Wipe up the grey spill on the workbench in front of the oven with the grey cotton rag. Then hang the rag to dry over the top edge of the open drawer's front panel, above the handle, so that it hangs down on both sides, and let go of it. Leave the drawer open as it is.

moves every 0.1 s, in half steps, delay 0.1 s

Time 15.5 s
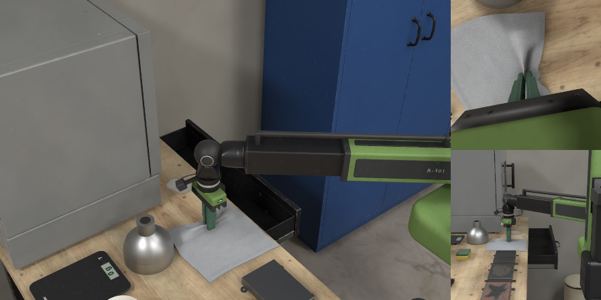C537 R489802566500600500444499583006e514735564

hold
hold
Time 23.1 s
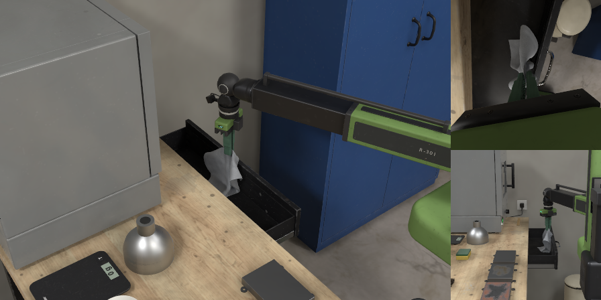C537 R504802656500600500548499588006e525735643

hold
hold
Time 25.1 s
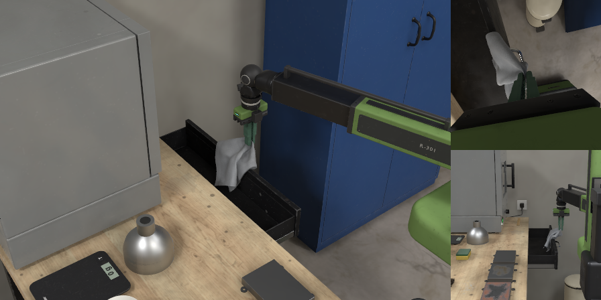C537 R522802670500600500581500559006e542735655

hold
hold
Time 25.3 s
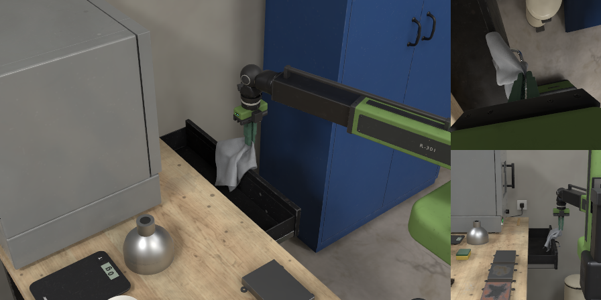C537 R522802670500600500581500559006e542735655

hold
hold
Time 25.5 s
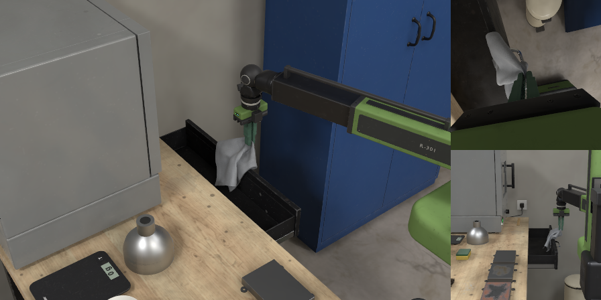C537 R522802670500600500581500559006e542735655

R500510500e498510500
R500526500e498526500
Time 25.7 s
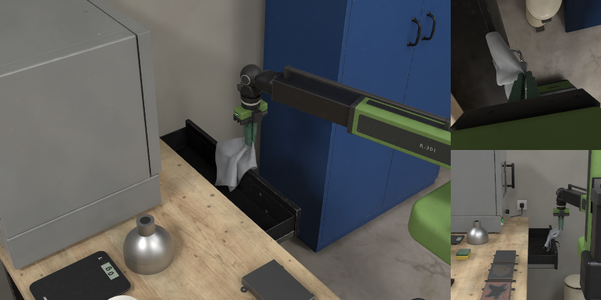C537 R522802670500600500581500559006e542735655

R500546500e498542500
R500562500e498554500
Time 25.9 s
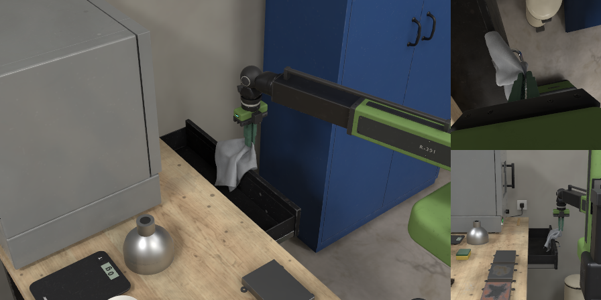C537 R522805670500600500581500559006e542738655

R500572500e498560500
R500574500e498562500
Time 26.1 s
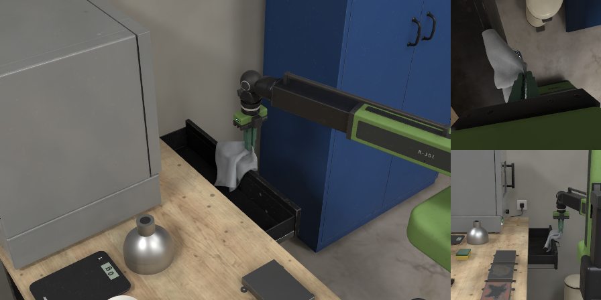C537 R522810670500600500581500559006e542743655

R500572500e498562500
R500562500e498562500
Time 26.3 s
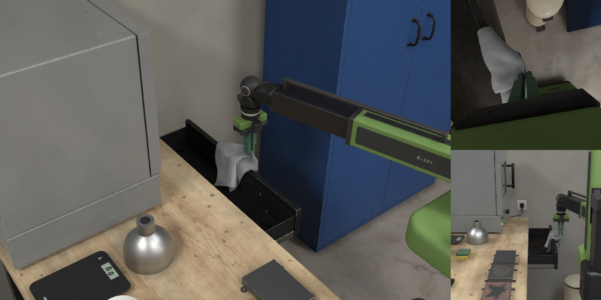C537 R522815670500600500581500559006e542748655

R500544500e498544500
hold
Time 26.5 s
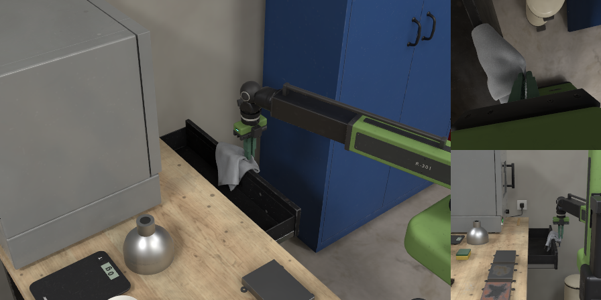C537 R522819670500600500581500559006e542752655

hold
hold
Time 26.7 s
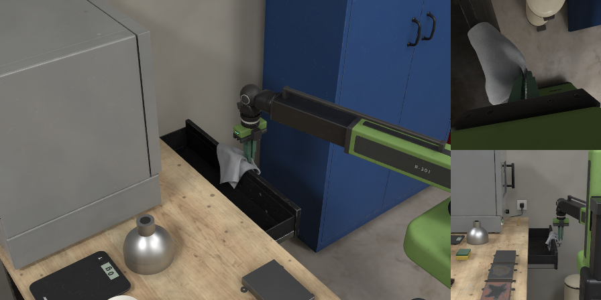C537 R522820670500600500581500559006e542753655

hold
hold
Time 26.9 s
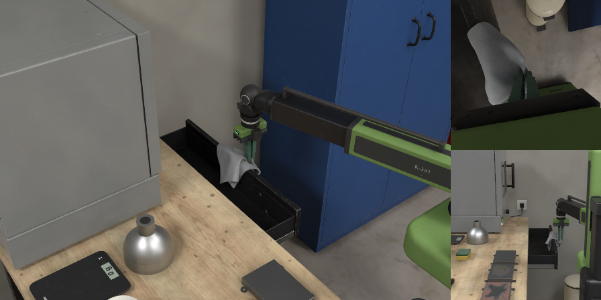C537 R522820670500600500581500559006e542753655

hold
hold
